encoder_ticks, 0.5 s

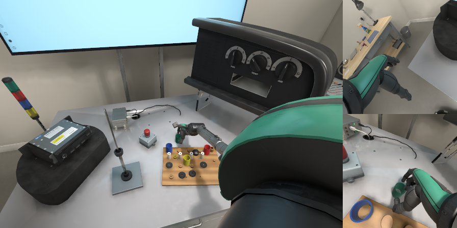R joints 21 32 -1 41 45 -28 11, 518 -523 794, 21 24 -95, 78 -63 1, 34, tips 15 13 109, 15 80 111, 7 43 74, -10 40 66, -22 38 59. L joints 6 14 -5 119 -9 -96 39, 449 280 1018, -1 0 -100, -82 -57 1, 96, tips 15 12 123, 21 -106 124, 4 -106 125, -13 -107 122, -28 -104 102. Torso joints 415. Base. Head -42 38. Camera 67 -58 1487, 58 -53 -62, -67 -74 0
2285,2414,2037,2517,2562,1734,2174,34,15,13,109,15,80,111,7,43,74,-10,40,66,-22,38,59,2122,2211,1990,3400,1944,957,2490,96,15,12,123,21,-106,124,4,-106,125,-13,-107,122,-28,-104,102,415,0,0,2048,1571,2479

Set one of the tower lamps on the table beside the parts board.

2082,2435,2111,2828,2421,1630,2397,23,16,22,106,16,72,108,6,43,75,-10,40,66,-21,39,59,2121,2212,1991,3401,1945,957,2490,96,15,12,123,21,-106,124,4,-106,125,-13,-107,122,-28,-104,102,415,0,0,2048,1571,2479
